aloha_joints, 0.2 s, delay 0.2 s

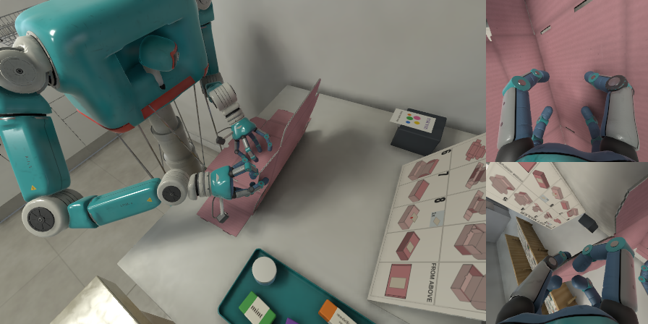R joints 22 34 -41 105 13 -15 -59, 527 -86 147, 74 66 -11, -66 75 7, 6, tips 0 -1 123, 19 0 91, 0 19 91, -19 0 91. L joints 2 -4 -37 114 -19 -80 67, 404 57 34, 64 -13 -76, -67 -59 -45, 72, tips 0 42 123, 43 0 123, 0 -43 123, -43 0 123. Torso joints 502. Base. Camera 720 -349 605, -45 47 -76, 80 59 -11
[0.028, -0.068, -0.639, 1.996, -0.325, -1.395, 1.174, 0.57, 0.000, 0.042, 0.123, 0.043, 0.000, 0.123, 0.000, -0.043, 0.123, -0.043, 0.000, 0.123, 0.389, 0.592, -0.707, 1.829, 0.219, -0.256, -1.023, 0.05, 0.000, -0.001, 0.123, 0.019, 0.000, 0.091, 0.000, 0.019, 0.091, -0.019, 0.000, 0.091, 0.502, 0.000, 0.000, 0.000]

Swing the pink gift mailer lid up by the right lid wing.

[0.025, -0.064, -0.641, 1.980, -0.330, -1.381, 1.180, 0.62, 0.000, 0.048, 0.124, 0.043, 0.000, 0.123, 0.000, -0.043, 0.123, -0.046, 0.000, 0.124, 0.403, 0.597, -0.715, 1.818, 0.241, -0.258, -1.011, 0.05, 0.000, 0.000, 0.123, 0.019, 0.000, 0.092, 0.000, 0.019, 0.091, -0.020, 0.000, 0.090, 0.501, 0.000, 0.000, 0.000]
